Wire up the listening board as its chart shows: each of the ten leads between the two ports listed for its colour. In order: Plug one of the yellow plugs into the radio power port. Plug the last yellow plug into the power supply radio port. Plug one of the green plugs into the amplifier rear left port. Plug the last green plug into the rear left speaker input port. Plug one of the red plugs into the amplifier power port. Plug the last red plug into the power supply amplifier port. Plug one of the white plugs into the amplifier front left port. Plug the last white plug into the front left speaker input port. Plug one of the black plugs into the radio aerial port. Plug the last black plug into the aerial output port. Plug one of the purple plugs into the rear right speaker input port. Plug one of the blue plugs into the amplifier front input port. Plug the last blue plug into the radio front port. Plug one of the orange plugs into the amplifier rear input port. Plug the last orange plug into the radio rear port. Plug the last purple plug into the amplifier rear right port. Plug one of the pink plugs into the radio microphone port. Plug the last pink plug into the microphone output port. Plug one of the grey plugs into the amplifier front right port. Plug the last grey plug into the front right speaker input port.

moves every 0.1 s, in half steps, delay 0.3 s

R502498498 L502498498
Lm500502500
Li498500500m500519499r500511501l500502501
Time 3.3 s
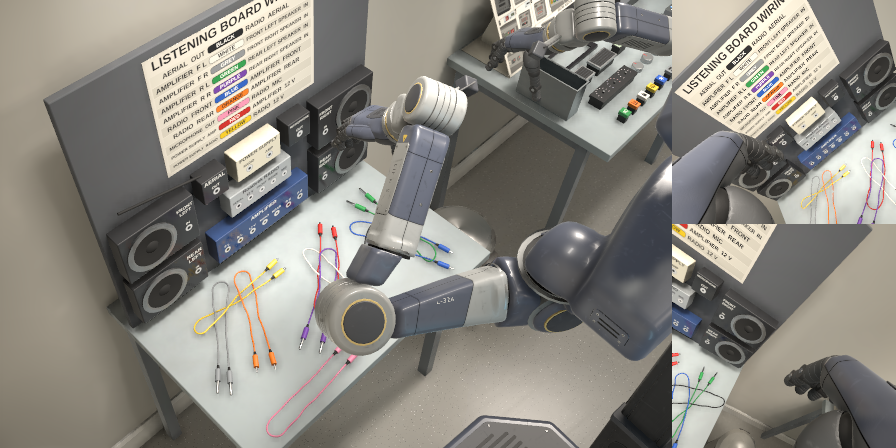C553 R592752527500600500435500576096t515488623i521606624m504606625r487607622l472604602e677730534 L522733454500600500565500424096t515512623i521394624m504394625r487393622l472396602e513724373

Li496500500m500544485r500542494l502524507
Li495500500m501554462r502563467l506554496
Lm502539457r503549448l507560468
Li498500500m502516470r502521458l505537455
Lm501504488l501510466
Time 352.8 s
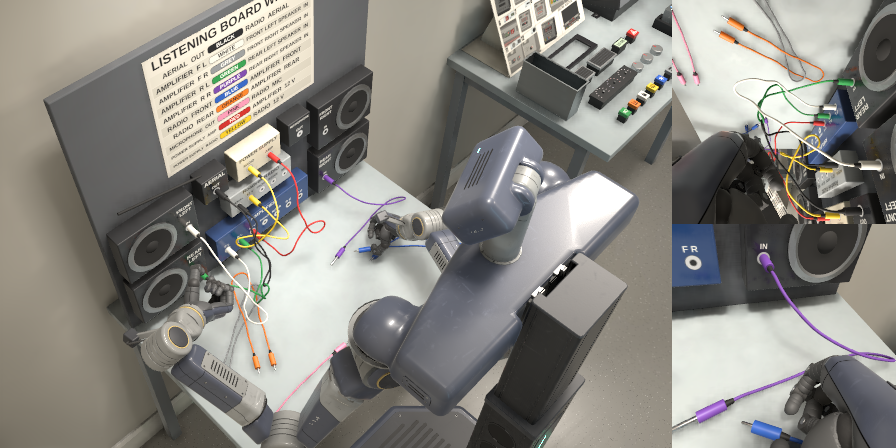C553 R529893528457589485484509598012t517528606i518566607m506543574r490541566l478539560e591855441 L443817454502488599461409490013t518472606i518433608m507456574r490460566l479461559e486847378

R502514500
R502508500500500500500
hold
hold
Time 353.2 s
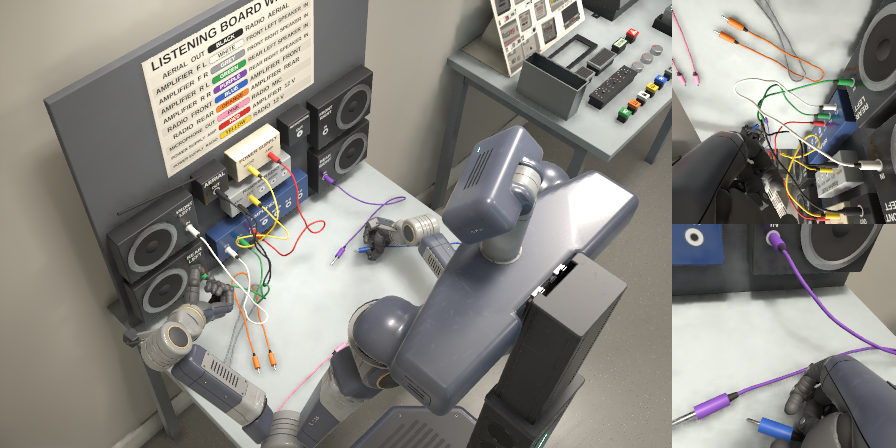C553 R527899529459590485484509598012t517528606i518566607m506543574r490541566l478539560e591856442 L444817454502488599461409489013t518472606i518433608m507456574r490460566l479461559e486847378

hold
Rt500504500i500496500
Rt500505500
Ri500496500
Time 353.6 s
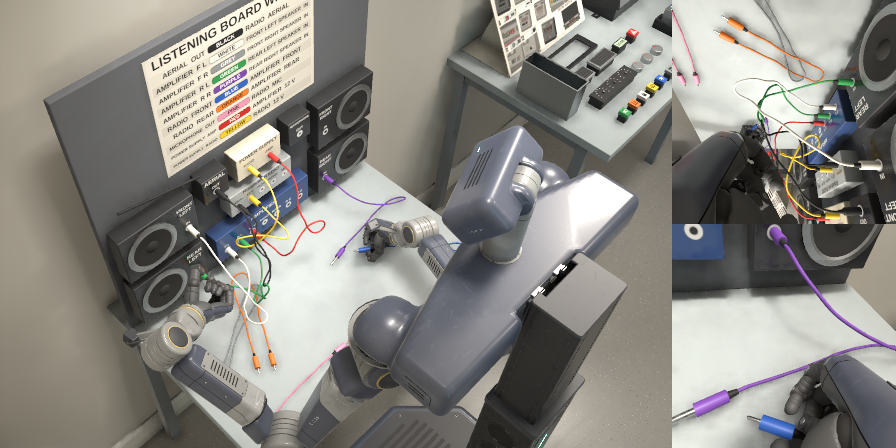C553 R527900529459590485484509598012t517528606i518566607m506543574r490541566l478539560e591856442 L443817454502488599461409489013t518472606i518433608m507456574r490460566l479461559e486847378

Ri501496500
Rt500502500i501495501
Rt500502500
Rt500503500i500495500
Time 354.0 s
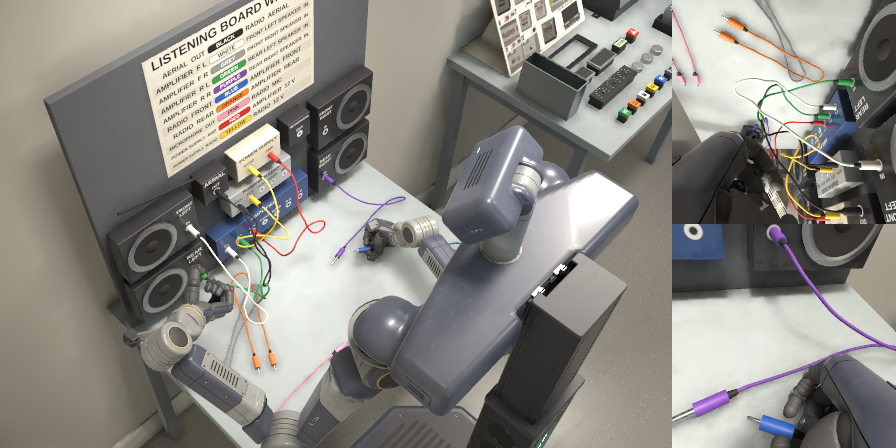C553 R527900529459590485484509598006t518531606i518563607m506543574r490541566l478539560e591856442 L443817454502488599461409489013t518472606i518433608m507456574r490460566l479461559e486847378

Rt500499499i500499499
Rt500505497i501493496m500500498r500500499l501500499
Rt501512494i502488493m500500497r500500497l501500497
Rt502516492i503485491m500500497
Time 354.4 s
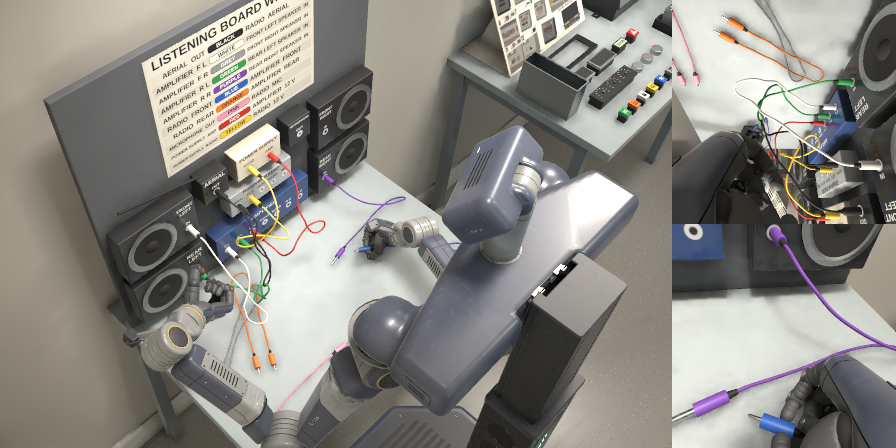C553 R527900529459590485484509598002t518533607i519558609m506543574r490541566l478539560e591856442 L443817454502488599461409489013t518472606i518433608m507456574r490460566l479461559e486847378

Rt502513493i503487492m500500497r500500497l501500497
Rt501508496i502491495m500500497r500500497
Ri502492496m500500497l500500498
Rm500500497r500500497l500500498
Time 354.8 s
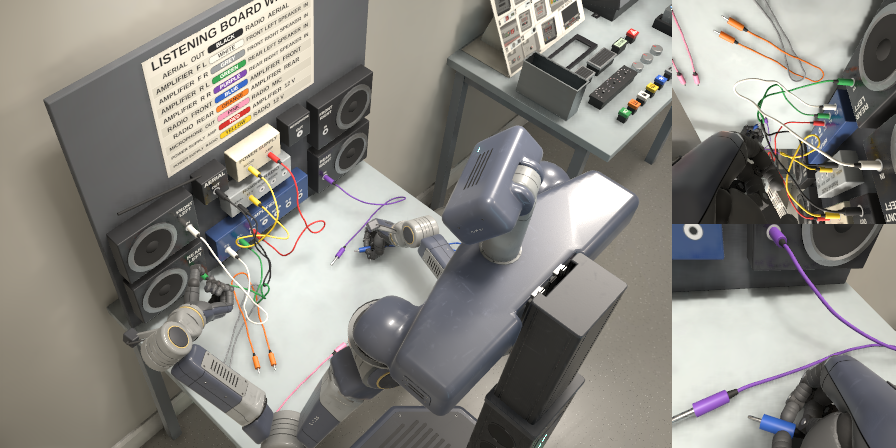C553 R527900529459590485484509598000t518534606i519556608m507543572r490541564l479539557e591856442 L443817454502488599461409489013t518472606i518433608m507456574r490460566l479461559e486847378

Rm500500497l500500498
Rm500500497r500501497l500501498
R502494500
R502480500m500501498r499501498l500501498
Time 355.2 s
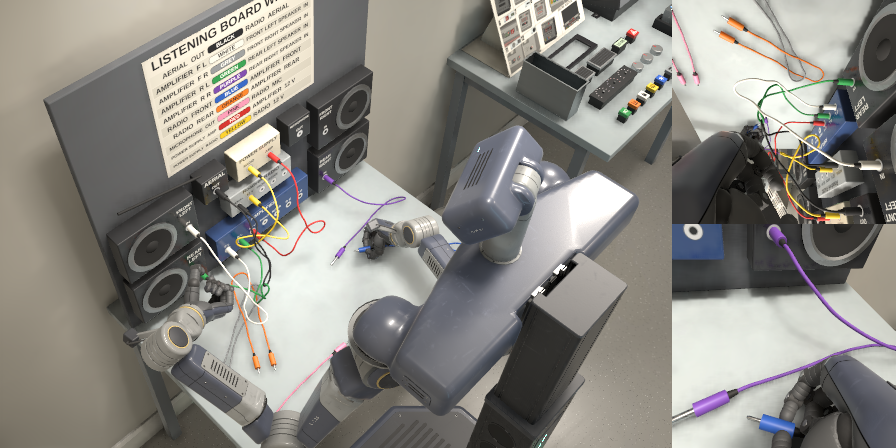C553 R527900529459590485484509598001t518534606i520556608m507543568r490540560l479539555e591856442 L443817454502488599461409489013t518472606i518433608m507456574r490460566l479461559e486847378

R502468500500496500500
R500466500500484502500
R498468500500474504500m500501499r500501499l500501499
R498472502501468506500
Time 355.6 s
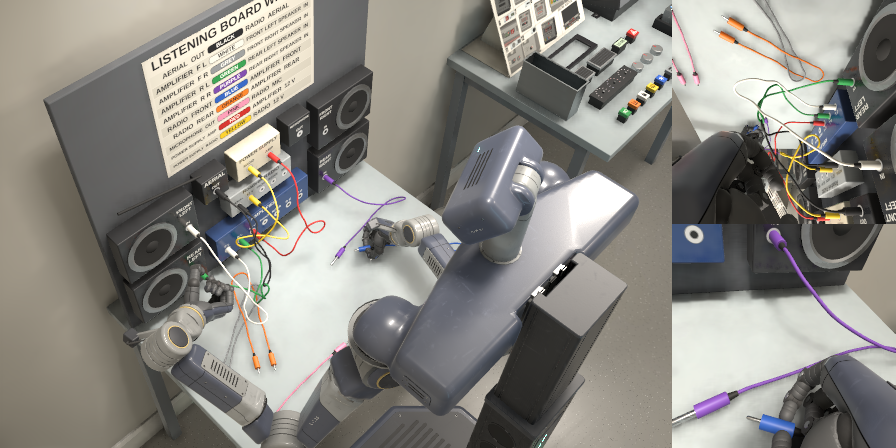C553 R527898529459590485484509598001t518534606i520557608m507544565r490541558l479540552e591856442 L443817454502488599461409489013t518472606i518433608m507456574r490460566l479461559e486847378

R494474501501464506500
R492476501501462506500
R492478501501462506500
R492478501501462506500t501509496i500491495r500501500
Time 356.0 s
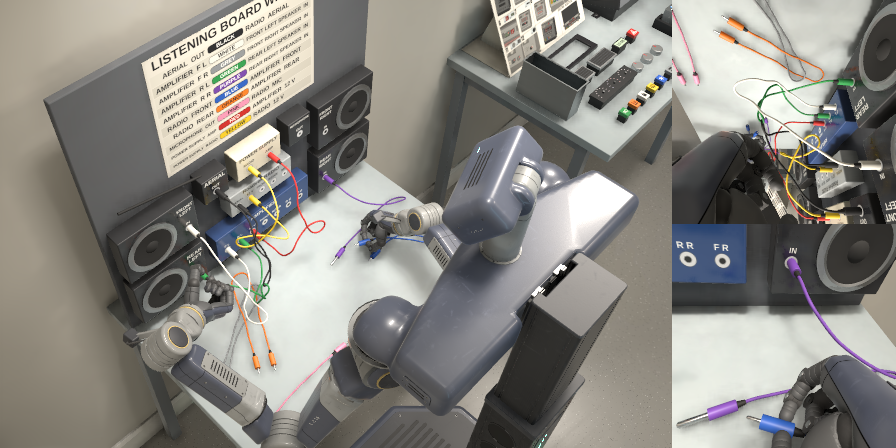C553 R526891529461589478464507593001t518534606i520557608m507545563r490542556l478542551e597860452 L444817454502488599461409489013t518472606i518433608m507456574r490460566l479461559e486847378

R492478499501462508500t501507496i500492495m500500499
R490478499501464508500
R488478499501464506500t501509496i502491495
R488480499501464506500t501507497i502492496e535490588
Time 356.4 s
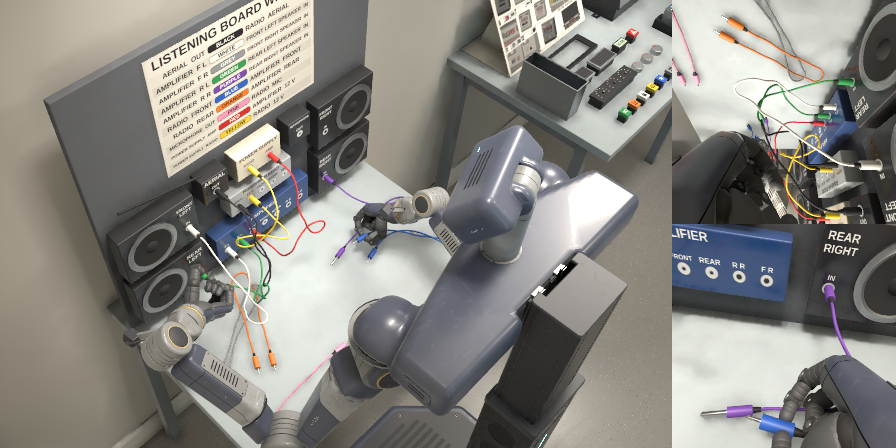C553 R524886528465588469442505581001t518534606i519556608m507545563r490542556l478542551e602862463 L444817454502488599461409489013t518472606i518433608m507456574r490460566l479461559e486847378

R488480501497472506500
R488480499484496502500t501510495i501490494
R486480498474516499500t501508496i501492495r500500499
R486482498469524498500
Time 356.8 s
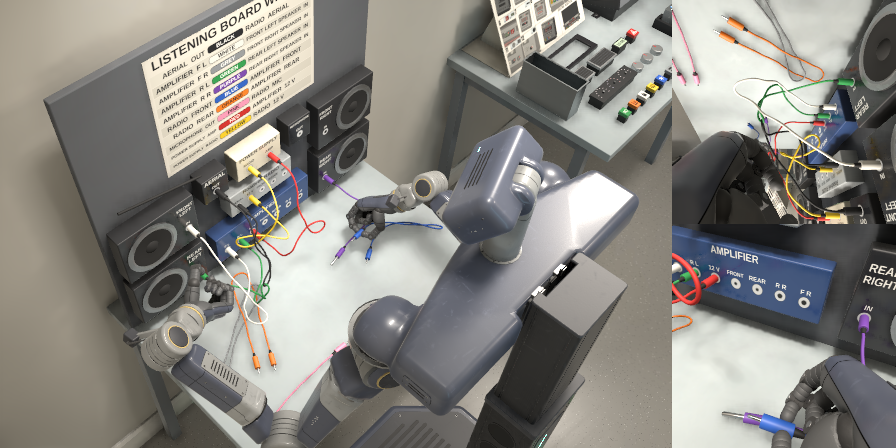C553 R521882528471587460421501562001t518534606i519556608m507545562r490543556l478542551e609861480 L444817454502488599461409489013t518472606i518433608m507456574r490460566l479461559e486847378

R486482498469524498500
R486482498471524497500
R486484498471524497500
R486484498471522497500
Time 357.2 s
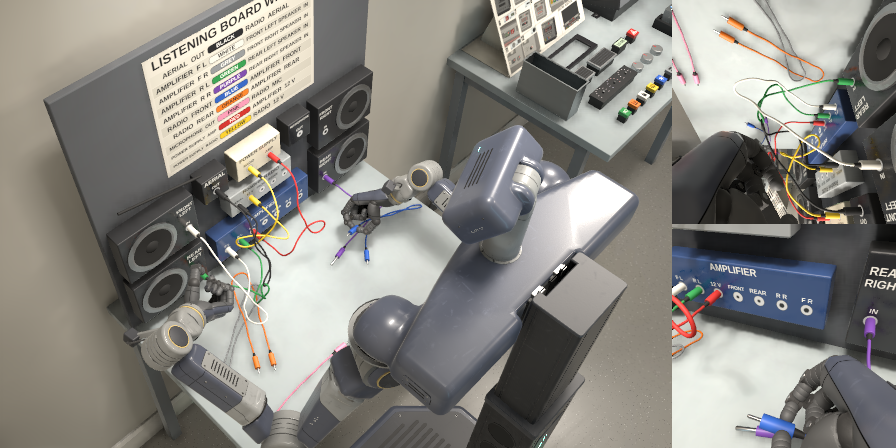C553 R518878527468579448425512565001t518534606i519556608m507545562r490543556l478542551e611859489 L444817454502488599461409490013t518472606i518433608m507456574r490460566l479461559e486847378

R484484498471522497500
R484486498469524498500
R484486498469524498500
R481488496471522497500
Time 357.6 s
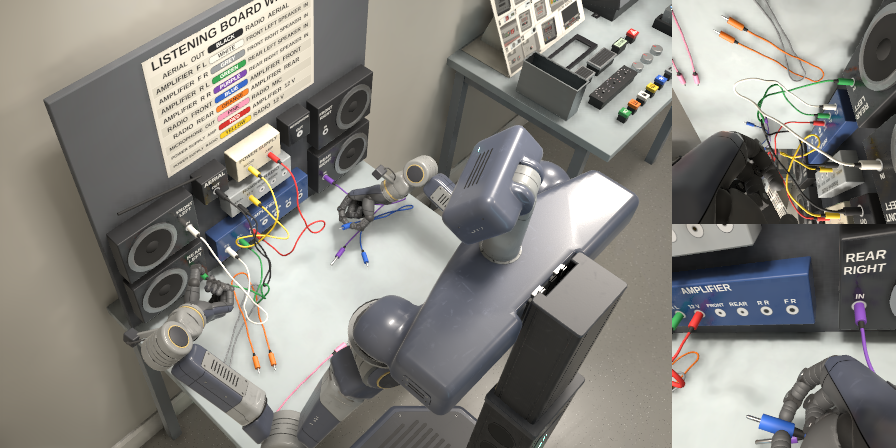C553 R514874526460568438437529572001t518534606i520556608m507545562r490543556l478542550e609858493 L444817454502488599461409490013t518472606i518433608m507456574r490460566l479461559e486847378

R481488496471522497500
R481490496471524497500
R480492498471524497500
R479494496471524497500
